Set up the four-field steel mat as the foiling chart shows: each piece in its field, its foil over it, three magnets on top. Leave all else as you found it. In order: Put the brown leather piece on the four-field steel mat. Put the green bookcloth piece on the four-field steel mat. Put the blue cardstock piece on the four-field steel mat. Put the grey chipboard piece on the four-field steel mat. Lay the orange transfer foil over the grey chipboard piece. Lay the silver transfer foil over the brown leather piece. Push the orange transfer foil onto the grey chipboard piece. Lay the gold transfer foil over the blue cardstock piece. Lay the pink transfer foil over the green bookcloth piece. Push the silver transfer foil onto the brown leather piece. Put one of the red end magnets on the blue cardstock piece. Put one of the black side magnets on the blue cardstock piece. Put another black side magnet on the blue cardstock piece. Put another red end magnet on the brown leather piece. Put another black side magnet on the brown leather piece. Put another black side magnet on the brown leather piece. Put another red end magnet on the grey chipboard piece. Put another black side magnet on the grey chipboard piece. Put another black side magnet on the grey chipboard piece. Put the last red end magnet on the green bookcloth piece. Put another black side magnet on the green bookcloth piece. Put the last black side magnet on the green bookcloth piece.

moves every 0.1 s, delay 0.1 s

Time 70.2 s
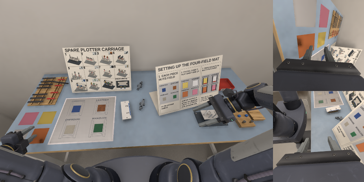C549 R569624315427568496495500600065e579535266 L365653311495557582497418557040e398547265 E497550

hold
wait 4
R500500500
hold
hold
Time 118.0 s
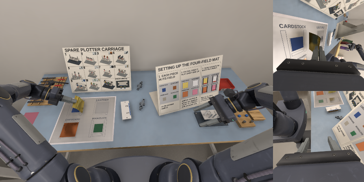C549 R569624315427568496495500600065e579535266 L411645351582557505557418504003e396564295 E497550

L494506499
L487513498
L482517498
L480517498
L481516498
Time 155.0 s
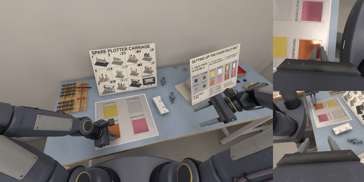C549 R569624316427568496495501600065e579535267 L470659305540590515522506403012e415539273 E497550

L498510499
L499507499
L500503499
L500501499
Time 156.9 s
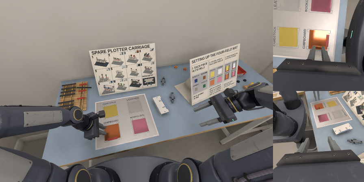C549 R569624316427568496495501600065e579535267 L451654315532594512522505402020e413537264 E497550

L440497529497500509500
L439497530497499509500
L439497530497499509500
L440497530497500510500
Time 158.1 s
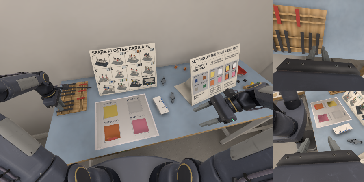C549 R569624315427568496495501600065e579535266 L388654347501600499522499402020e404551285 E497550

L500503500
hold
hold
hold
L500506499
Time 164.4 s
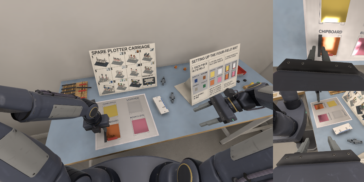C549 R569624315427568496495501600065e579535267 L451656315506600501599494511020e425535273 E497550

L455493526500528501500
L451496529501531502500
L450496529501532502500
L451496529501532502500
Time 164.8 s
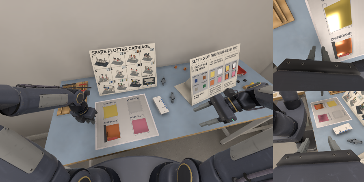C549 R569624315427568496495501600065e579535267 L432654327505600500595496469020e419538275 E497550

L450496530501533501500
L450496529501532501500
L449495529502532502500
L449495530502533502500
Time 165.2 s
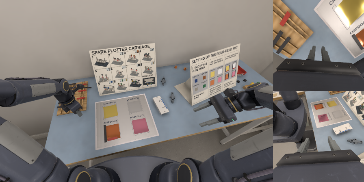C549 R569624315427568496495501600065e579535267 L411653339503600499572497431020e413543280 E497550

L451496530501533502500
L452496529501532502500
L454497527501530502500
L464503521501523501500
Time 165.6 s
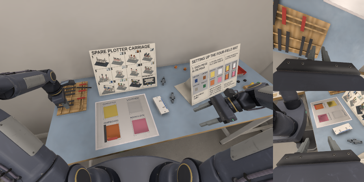C549 R569624315427568496495501600065e579535266 L392651351501600499534499406020e405550287 E497550

L479512512501513501500
L492514505501506501500
L497509501
hold
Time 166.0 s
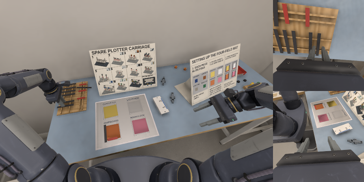C549 R569624315427568496495501600065e579535266 L386656355500600500522500402020e403555290 E497550

L500500499
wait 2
L500506499
L499512499
L499514499
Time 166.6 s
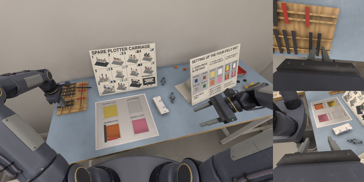C549 R569624315427568496495501600065e579535267 L386658355500600500522500402020e402556292 E497550

L499510499
L500505499
L500502499
hold
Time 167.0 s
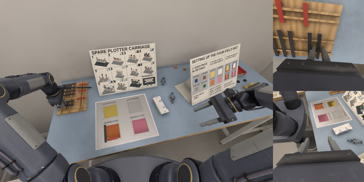C549 R569624315427568496495501600065e579535266 L385662355500600500522500403020e401557293 E497550

hold
hold
L500499499500501500489
hold
hold
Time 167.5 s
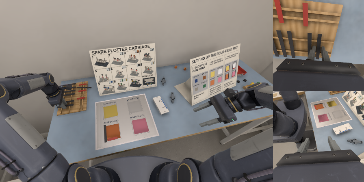C549 R569624315427568496495501600065e579535266 L385662355500600500521500402020e401557293 E497550

hold
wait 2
L502495499500499500500
L504486498500498500500
L512482494501494500500
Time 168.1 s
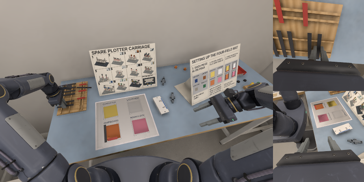C549 R569624315427568496495501600065e579535266 L386661355500600500522500403012e402556292 E497550

L525485489501488500500
L538492483500481500500
L549496478500476501500
L554498476500473501500
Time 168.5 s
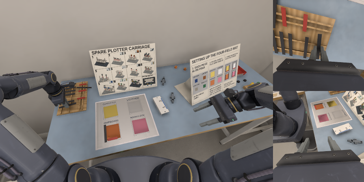C549 R569624315427568496495501600065e579535266 L397656350499600501541501409012e409548287 E497550

L557498474500471501500
L556498475500471500500
L558499474501471500500
L556499475501471501500
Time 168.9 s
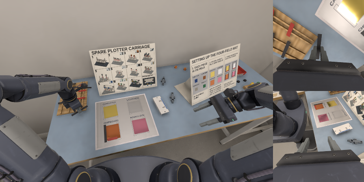C549 R569624315427568496495501600065e579535267 L418655341498600501570502429012e416543284 E497550

L556499474500471501500
L556498475500471500500
L557498474501471500500
L557498474501471500500
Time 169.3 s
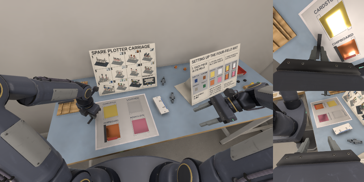C549 R569624315427568496495501600065e579535267 L444655330496600500594504468012e429537281 E497550

L557499474500471500500e533493500
L553500476500472500500e534495501
L549502478500474500500
L537507483500481500500
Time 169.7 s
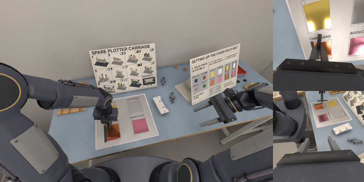C549 R569624315427568496495501600065e579535267 L466655320494600499600506507012e442535281 E497550

L522513490500489500500
L508513496500495500500
L501508498
hold
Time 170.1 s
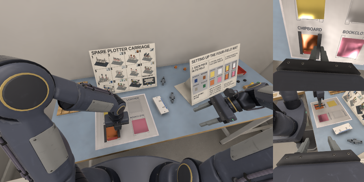C549 R569624315427568496495501600065e579535267 L474659316494600498597507521012e448536284 E497550

L500501499
hold
hold
hold
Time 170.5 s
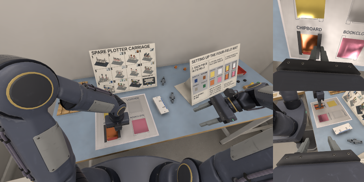C549 R569624315427568496495501600065e579535267 L475660316494600498597506522012e449536284 E497550

L499499499
hold
L498499499
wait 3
L499505498
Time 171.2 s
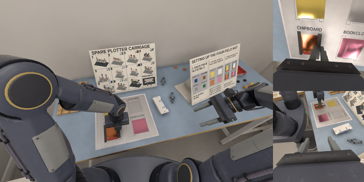C549 R569624315427568496495501600065e579535267 L474660316494600498597506522012e449536284 E497550

L499509497
L498510498
L499507499
L499504499
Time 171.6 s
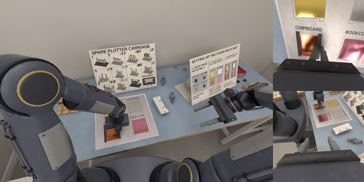C549 R569624315427568496495501600065e579535267 L474663316494600498597507521012e451537287 E497550

hold
L499500499501500499500
hold
hold
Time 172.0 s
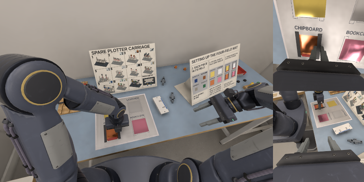C549 R569624315427568496495501600065e579535267 L474664316494600499598506521012e451537287 E497550

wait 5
L500500499500500500508
hold
hold
hold
hold
